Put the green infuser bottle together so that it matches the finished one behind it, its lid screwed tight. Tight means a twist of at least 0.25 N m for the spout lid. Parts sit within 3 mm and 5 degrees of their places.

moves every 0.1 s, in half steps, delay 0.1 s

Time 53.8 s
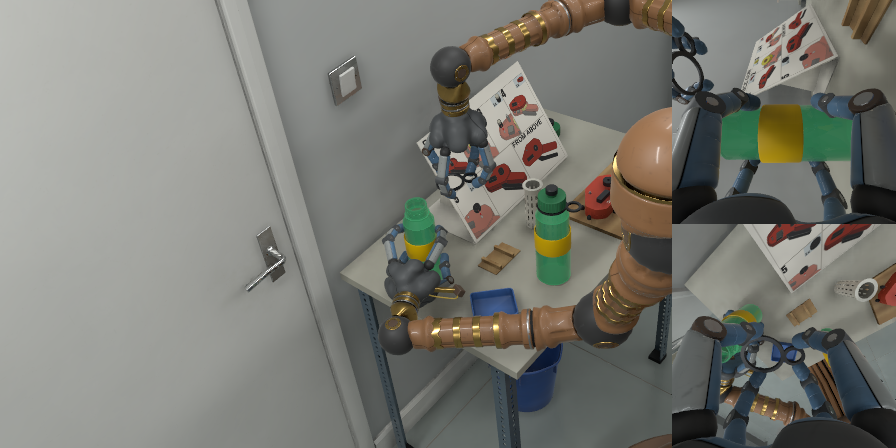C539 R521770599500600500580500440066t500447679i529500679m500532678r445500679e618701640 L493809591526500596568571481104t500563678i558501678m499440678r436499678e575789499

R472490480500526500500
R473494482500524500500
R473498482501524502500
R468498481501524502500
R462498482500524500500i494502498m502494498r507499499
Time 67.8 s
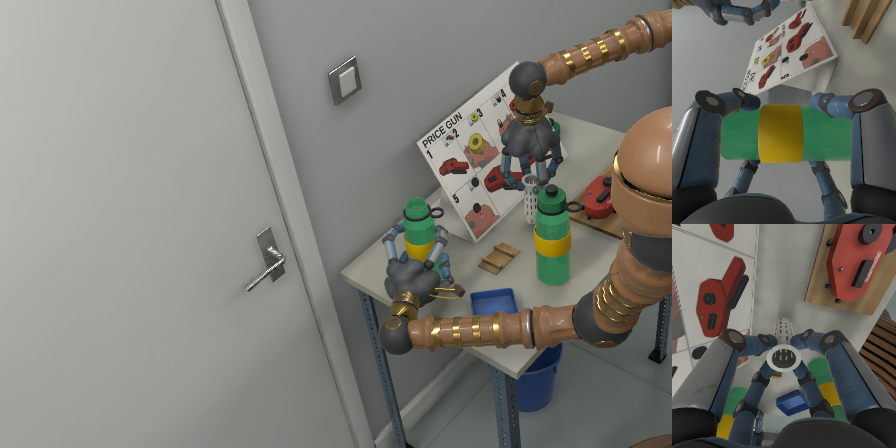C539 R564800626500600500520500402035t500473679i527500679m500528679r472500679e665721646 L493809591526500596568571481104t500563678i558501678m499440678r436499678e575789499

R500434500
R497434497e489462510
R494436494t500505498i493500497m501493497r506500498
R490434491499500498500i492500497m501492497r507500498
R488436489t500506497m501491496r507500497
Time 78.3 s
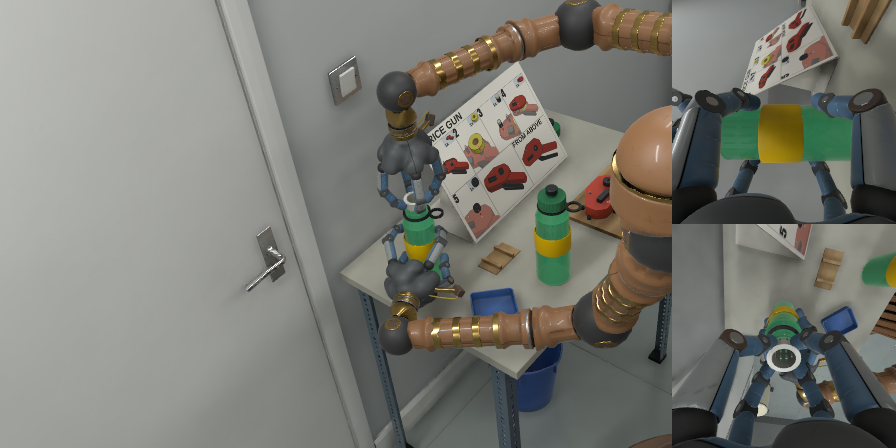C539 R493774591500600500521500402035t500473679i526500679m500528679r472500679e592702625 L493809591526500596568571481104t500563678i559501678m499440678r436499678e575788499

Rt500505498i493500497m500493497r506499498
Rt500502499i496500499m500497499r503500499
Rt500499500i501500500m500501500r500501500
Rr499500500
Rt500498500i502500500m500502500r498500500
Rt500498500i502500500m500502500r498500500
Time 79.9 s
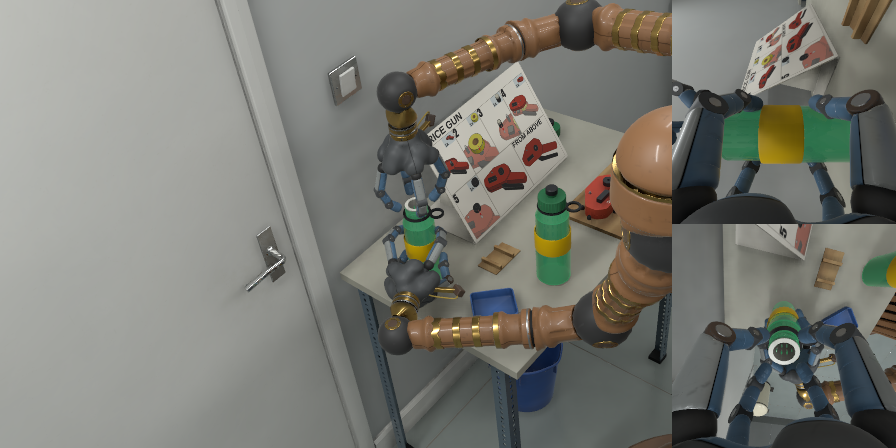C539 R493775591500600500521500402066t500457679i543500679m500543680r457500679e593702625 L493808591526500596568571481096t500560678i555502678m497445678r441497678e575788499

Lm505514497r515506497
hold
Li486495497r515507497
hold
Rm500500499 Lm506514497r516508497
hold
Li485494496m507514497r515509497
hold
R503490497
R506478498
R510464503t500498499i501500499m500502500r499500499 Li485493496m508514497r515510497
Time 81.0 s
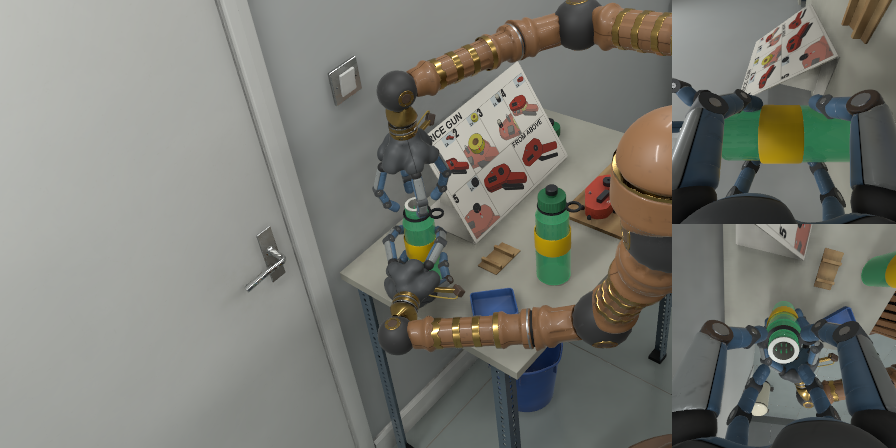C539 R494773591500600500521500402071t500455679i545500679m500545679r454500679e593702625 L493809591526500596568571481096t500560678i555502678m498444678r441498678e575788499

R516452509t500500499i500500499m500499500r501500499
R537458521t500498500i502500500m500502500r498500500e528478526 Lr515511497
R566478536 Le496502506
R581492550 Li485492496m509514497r515512497
R580494555
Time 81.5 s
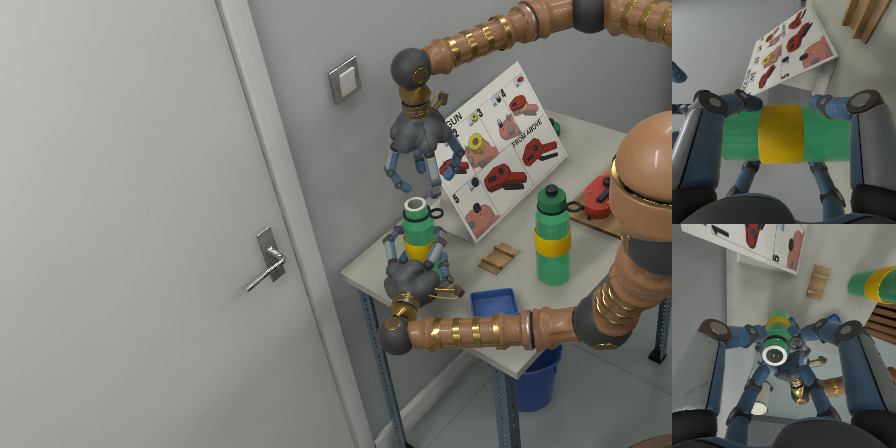C539 R504765597499600501521501402075t500453679i547500679m500547679r453500679e601697631 L493808591526500596568571481096t500560678i555502678m498444678r440498678e575790499

R582504554i501500500
R580502555 L501498497
R580504555e580508534 Li485491495m510514496r515512496
R580508555
R579512555e579508525
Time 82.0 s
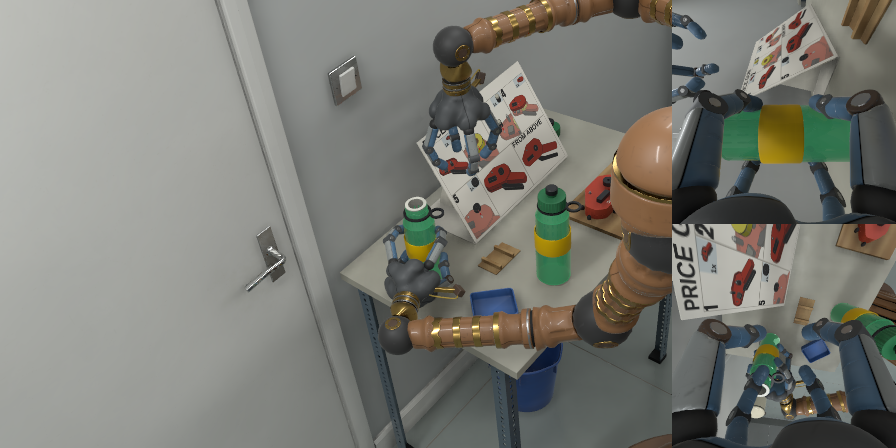C539 R526766613499600500521501402075t500453679i548500679m500548679r453500679e624699643 L493808591526500596568571481096t500560678i555501678m498444678r440498678e575789499

R574514555
R572514555t500499500m500501500r499500500
R572516555e575508514
R573518557 Li485490496m511514496
R571518558
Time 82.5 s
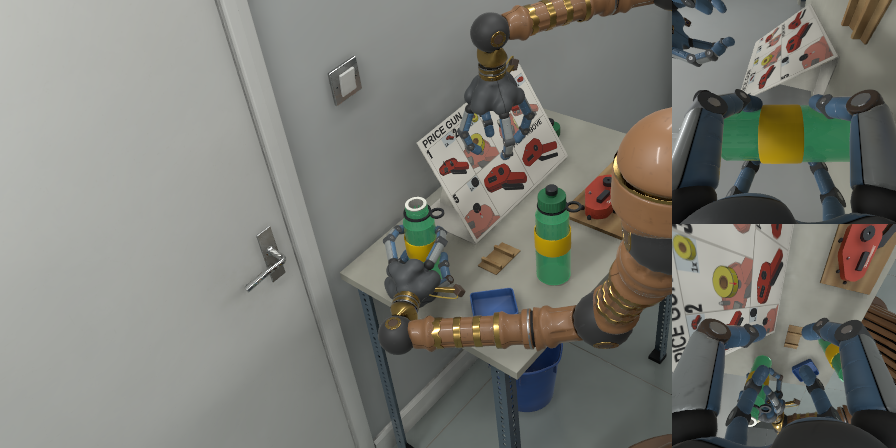C539 R547770629499600500521500402077t500452679i548500679m500548679r452500679e647702649 L494809591526500596568571481096t500560678i555501678m498445678r441498678e575789499

R572516560e573506502
R570516562 Le492492503
R572516562
R573518557500502500500e571510496
R571516558498502501500
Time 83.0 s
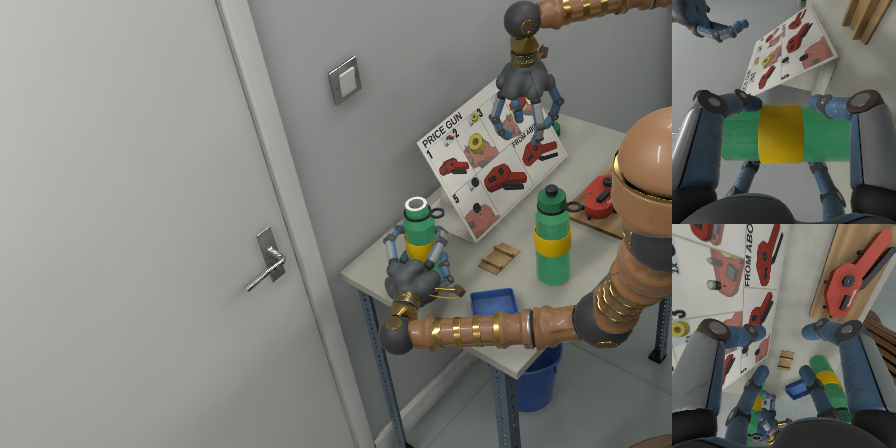C539 R567776646499600500521500402077t500452679i548500679m500548679r452500679e670704649 L494809591526500596568571481096t500560678i555501678m498444678r441498678e575789499

R570520560498500501500
R569522563e561508487
R567522564501500502500
R564520562499500503500
R568518561e547508488
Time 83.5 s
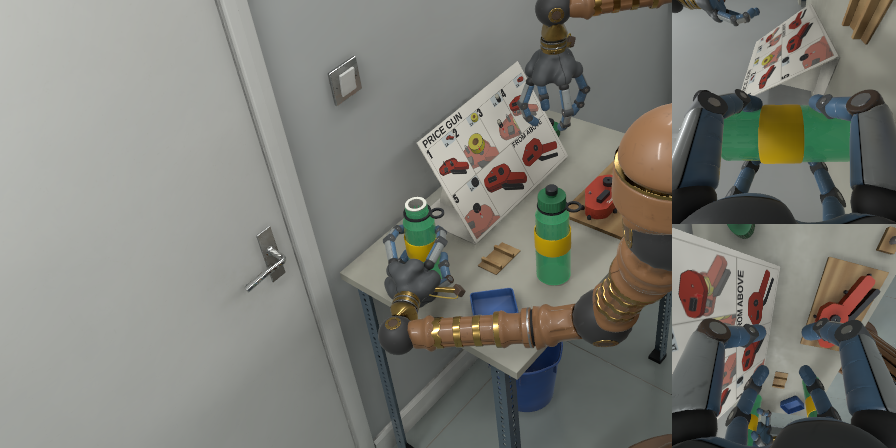C539 R586782664498600498521498402077t500452679i548500679m500548679r452500679e689706646 L494809591526500596568571482096t500560678i555501678m498444678r441498678e575788499

R569516563498502501500
R567520565499502503500
R560526570e528510488
R554530575501500502500
R543534576499500503500
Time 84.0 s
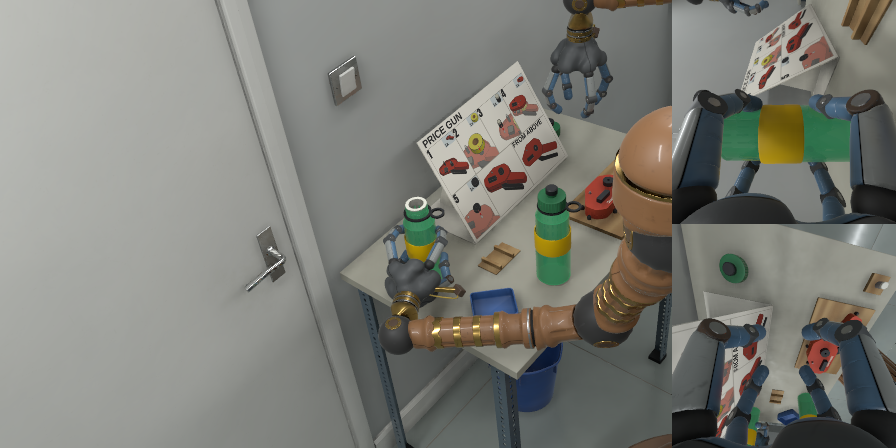C539 R604789683496600496521497402077t500452679i548500679m500548679r452500679e701709642 L494808591526500596568571481096t500560678i555501678m498445678r441498678e575789499

R531540576
R519544578500500500500e463516509
R509546580501500502500
R500546578501500502500
R493548577501502502500
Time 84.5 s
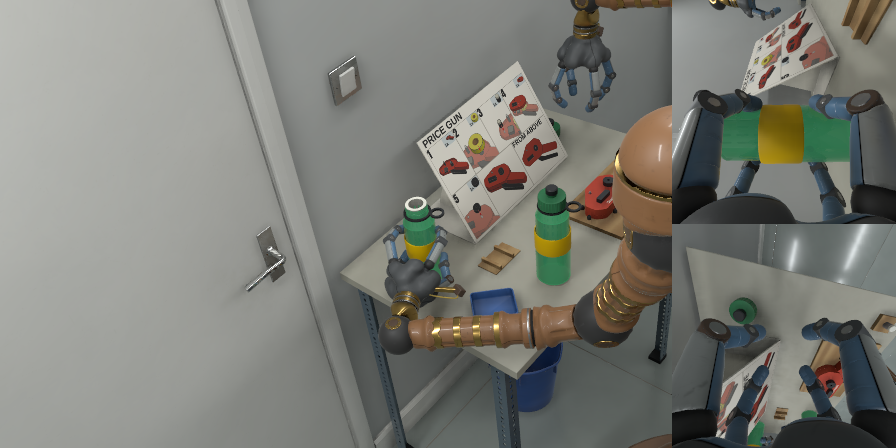C539 R610801705493600493521494402077t500452679i548500679m500548679r452500679e696714643 L494809591526500596568571481096t500560678i555501678m498444678r441498678e575789499

R479550569
R461554558503500501500
R449550541
R446542521e401514503
R451530506
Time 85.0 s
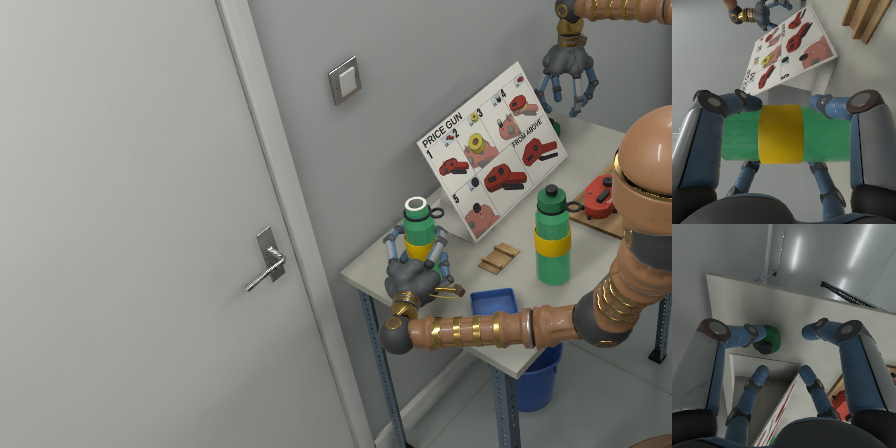C539 R602816722492599491521492402077t500452679i548500679m500548679r452500679e671721646 L494809591526500597568571481096t500560678i555501678m498444678r441498678e575789499

R462518501
R477508500 Li485489496m512514496
hold
hold
R501498496
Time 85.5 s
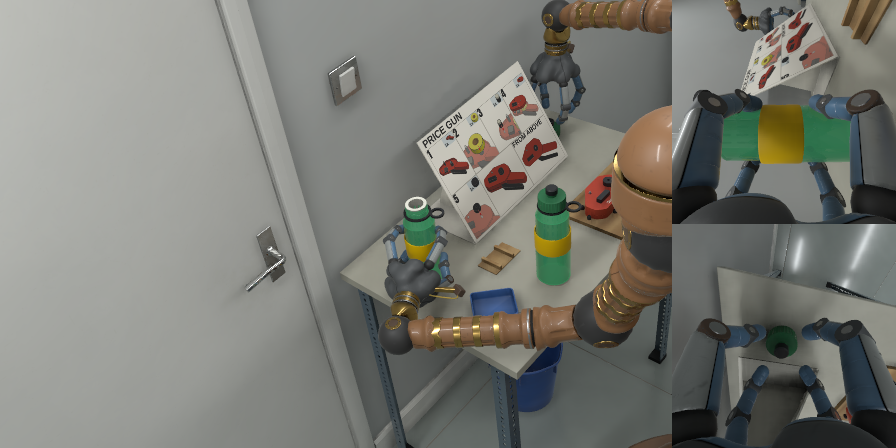C539 R595820723493599492521494402077t500452679i548500679m500548679r452500679e660722645 L494809591526500596568571481096t500560678i555501678m498444678r441498678e575789499

hold
R498498494
R495500493
R493504492
R488508491
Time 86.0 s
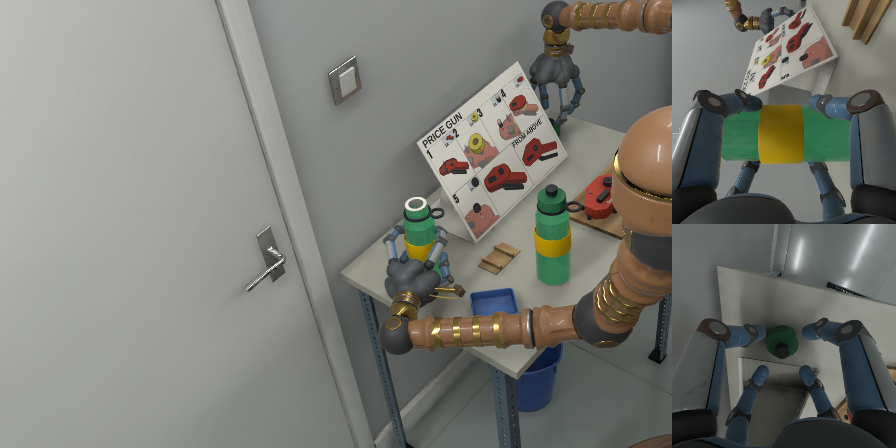C539 R595821723492599493521494402077t500452679i548500679m500548679r452500679e660723645 L494809591526500596568571481096t500560678i555501678m498444678r441498678e575789499

R488514489
R488520489t500501500i499500500r501500500
R490526491m500499500
R495526493
R502522495
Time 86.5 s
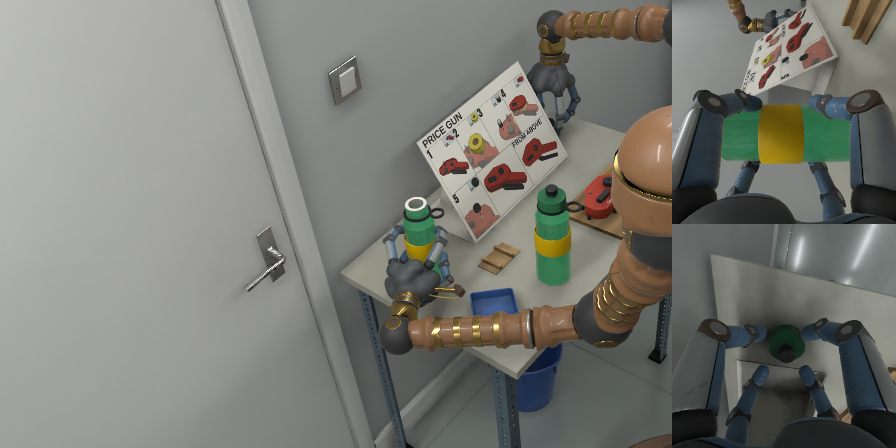C539 R591827721492599492521494402076t500453679i547500679m500548679r452500679e655726644 L494809591526500596568571481096t500560678i555501678m498444678r441498678e575789499

R501518496t500501500r501500500
R501514496m500499500
R501510496
R501504496
hold
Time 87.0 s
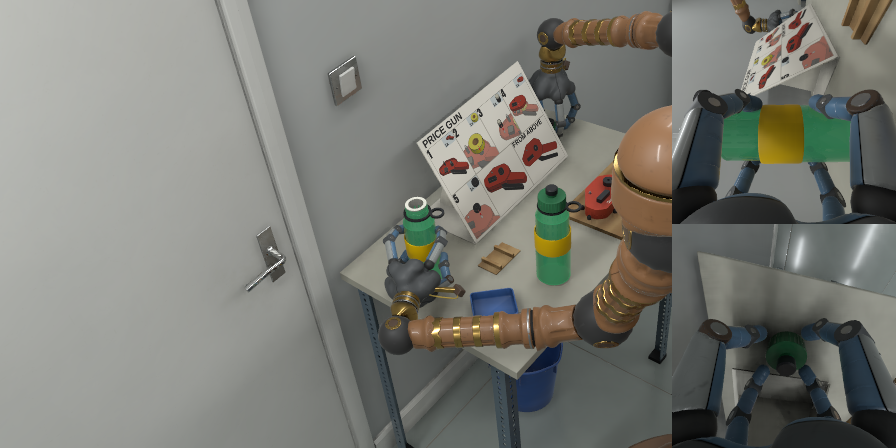C539 R592832721492599492521494402074t500454679i547500679m500547679r453500679e652728643 L494809591526500596568571481096t500560678i555501678m498444678r441498678e575789499

R501496496
Rt500501500i499500500
Rt500505500i495500500m500495500r505500500
Rt500505500
Rt500505500i495500500m500495500r505500500
Rt500505500i495500500m500495500r505500500
Rt500505500i495500500m500495500r505500500
